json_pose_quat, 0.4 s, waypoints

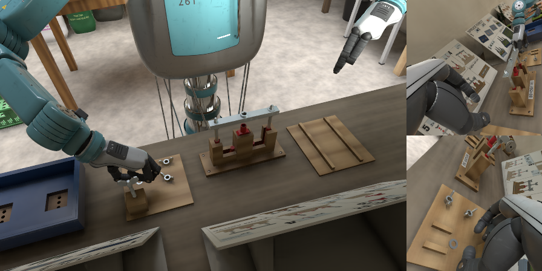R 452 -248 32, 0 0 -100, 26 96 0, 15, tips 17 25 106, 17 67 108, 6 43 74. L 402 235 207, 1 -37 -93, -66 69 -29, 11, tips 15 -29 124, 15 -65 125, 6 -44 74. Base. Camera 856 -161 565, -68 12 -72, 24 97 -6
{"right": {"position": [0.452, -0.248, 0.032], "rotation": [0.000, -0.133, -0.991, 0.000], "gripper": 0.015, "thumb": [0.017, 0.025, 0.106], "index": [0.017, 0.067, 0.108], "middle": [0.006, 0.043, 0.074]}, "left": {"position": [0.402, 0.235, 0.207], "rotation": [0.061, 0.350, -0.918, 0.179], "gripper": 0.011, "thumb": [0.015, -0.029, 0.124], "index": [0.015, -0.065, 0.125], "middle": [0.006, -0.044, 0.074]}, "base": [0.000, 0.000, 0.000]}

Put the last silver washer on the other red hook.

{"right": {"position": [0.447, -0.248, 0.032], "rotation": [-0.001, -0.061, -0.998, 0.001], "gripper": 0.011, "thumb": [0.017, 0.028, 0.106], "index": [0.018, 0.064, 0.107], "middle": [0.006, 0.043, 0.072]}, "left": {"position": [0.402, 0.235, 0.208], "thumb": [0.016, -0.029, 0.124]}, "base": [0.001, 0.001, -0.001]}
